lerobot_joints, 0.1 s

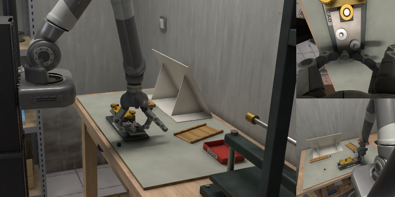R joints 2 28 -2 140 4 13 -13, 400 -25 57, 1 1 -100, 100 -4 1, 36, tips 0 -31 158, 30 122 159, 0 28 160, -30 124 157. Torso joints 883. Base. Camera 54 -1498 707, 25 91 -32, 97 -25 3
{"j1.pos": 2.3, "j2.pos": 28.3, "j3.pos": -2.4, "j4.pos": 139.8, "j5.pos": 4.5, "j6.pos": 13.3, "j7.pos": -12.9, "grip.pos": 24, "thumb_x.pos": 0.0, "thumb_y.pos": -31.4, "thumb_z.pos": 157.9, "index_x.pos": 30.3, "index_y.pos": 122.2, "index_z.pos": 159.3, "middle_x.pos": 0.0, "middle_y.pos": 28.2, "middle_z.pos": 159.7, "ring_x.pos": -30.3, "ring_y.pos": 124.2, "ring_z.pos": 157.4, "t1.pos": 882.5, "forward.pos": 0.0, "left.pos": 0.0, "turn_left.pos": 0.0}

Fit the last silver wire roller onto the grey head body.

{"j1.pos": 2.0, "j2.pos": 28.9, "j3.pos": -2.6, "j4.pos": 139.7, "j5.pos": 5.6, "j6.pos": 12.8, "j7.pos": -13.7, "grip.pos": 25, "thumb_x.pos": 0.0, "thumb_y.pos": -31.9, "thumb_z.pos": 157.9, "index_x.pos": 30.3, "index_y.pos": 125.5, "index_z.pos": 156.0, "middle_x.pos": 0.0, "middle_y.pos": 29.8, "middle_z.pos": 160.6, "ring_x.pos": -30.3, "ring_y.pos": 125.0, "ring_z.pos": 157.2, "t1.pos": 890.9, "forward.pos": 0.0, "left.pos": 0.1, "turn_left.pos": 0.0}
